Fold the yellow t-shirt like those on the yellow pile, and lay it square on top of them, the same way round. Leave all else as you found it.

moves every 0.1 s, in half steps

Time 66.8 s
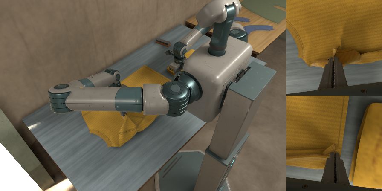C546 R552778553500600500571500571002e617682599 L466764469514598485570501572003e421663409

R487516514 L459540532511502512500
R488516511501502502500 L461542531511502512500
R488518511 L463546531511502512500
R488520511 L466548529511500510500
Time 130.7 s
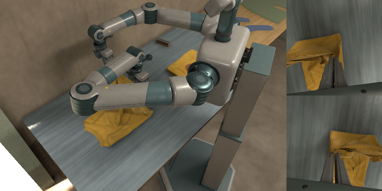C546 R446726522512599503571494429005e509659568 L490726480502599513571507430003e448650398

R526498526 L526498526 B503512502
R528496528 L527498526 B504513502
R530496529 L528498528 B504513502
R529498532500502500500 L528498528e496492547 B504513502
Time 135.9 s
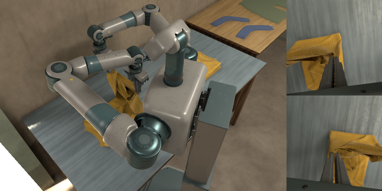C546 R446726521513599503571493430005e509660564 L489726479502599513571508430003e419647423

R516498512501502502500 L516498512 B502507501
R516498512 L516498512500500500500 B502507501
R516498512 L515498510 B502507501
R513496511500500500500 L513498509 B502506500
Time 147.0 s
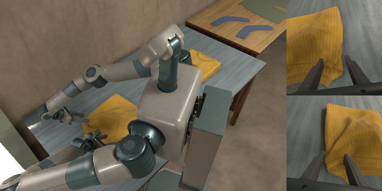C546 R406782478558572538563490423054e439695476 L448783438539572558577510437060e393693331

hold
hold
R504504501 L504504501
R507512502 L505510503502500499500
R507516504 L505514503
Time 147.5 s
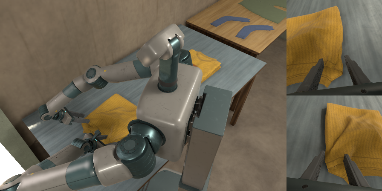C546 R406784478558572539564490423054e439695476 L448784438539571558577510437060e393694331

R507516504 L505514503
R507514504502500499500 L505514505
R509514502 L505512505
R507510502 L503508503
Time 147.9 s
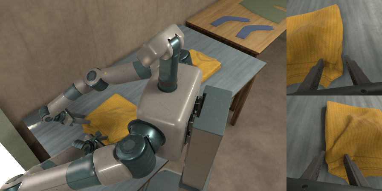C546 R407787478558571539563490423054e440698474 L449787439539571559577510437060e393696332

hold
hold
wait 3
R504498501 L504500501
R504500501 L504502501
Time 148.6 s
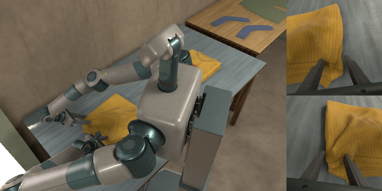C546 R407787478558571539563490423054e440699473 L448787439539571559577510437060e394696332

R506502500 L502506501
R506504500 L502506501
R504504501 L502506501
R504504501 L504504501
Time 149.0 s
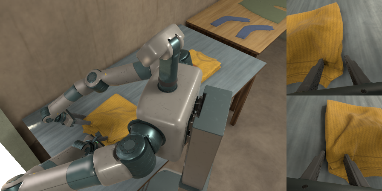C546 R407788478558571539563490423054e440699473 L448788439539571559577510437060e394696333

R504504501 L502504501
L502504501
L502504501
L502506501
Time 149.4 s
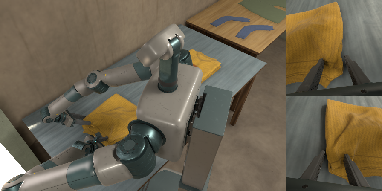C546 R407789478558571539563490423054e440700472 L448789439539571559577510437059e394697333

L502506501
hold
R504502501
hold
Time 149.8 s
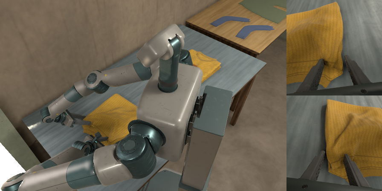C546 R407789478558571539563490423054e440700472 L448789439539571559577510437059e393696334

L502504501
hold
hold
R506502500501500502460 L502504501501500502460
R508502498501500502460 L499504504501498502460
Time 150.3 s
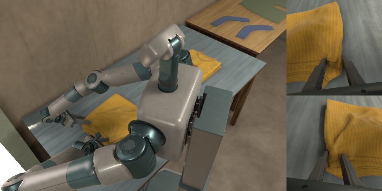C546 R407789478559571539563490423020e440700472 L449789439540571558577509437031e393696334

R510502497501500502490 L496502509501498502490
R512504499501500502492 L497502511500498500490
R513502495498500501490 L495502512500500500490
R515502494498500501491 L495502512501500502490
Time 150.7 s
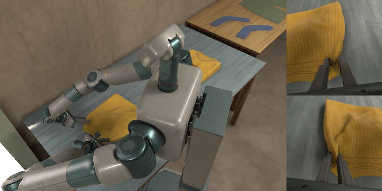C546 R408788477558571539564490424015e440699474 L447789441539571559577510437026e393696335

R515502494498500501492 L495502512501500502490
R513502495501500502495 L494502510500500500490
R513502495 L494502510500500500491
R513502495 L494502508498500501492
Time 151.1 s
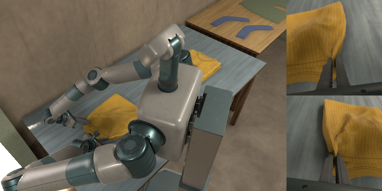C546 R410788476558571540564491424007e440698476 L446789442539570559577510437009e392694338

R513504495 L496502507
L497502505498500501495
R508502498 L501504502500500500495
hold
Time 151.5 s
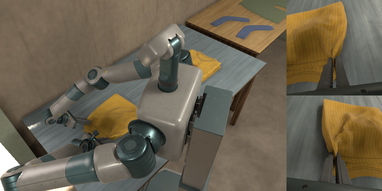C546 R411788476558571540564491424007e441698477 L445789443539570559577510437007e392692340

hold
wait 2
R504504499
hold
hold
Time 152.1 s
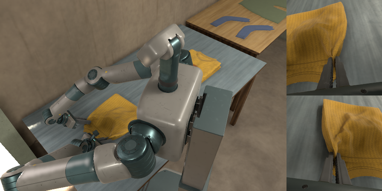C546 R411788476558571540564491423007e441698477 L445789443539570559577510437007e392692340

hold
R506498500496500501500 L504498501497500503500
R507492502495500503500 L507490502495500505500
R508482506493500506500 L509480504491498506500
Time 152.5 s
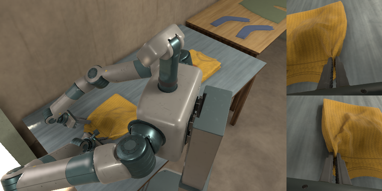C546 R411788476557572539564490424007e441697478 L445789443538572558577510437007e392693339

R508472508491500506500 L512470507492498508500
R509464510492500508500 L512466507490498509500
R509464510492502508500 L514466505490500511500
R506468509491502506500 L513470503492500508500
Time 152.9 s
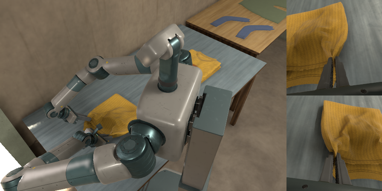C546 R412782477554577535564490424007e441691489 L447783444534577554577511437007e392694338

R504476507 L509476504493500506500
R503484503496500501500 L507486502
R502492501498500501500
hold
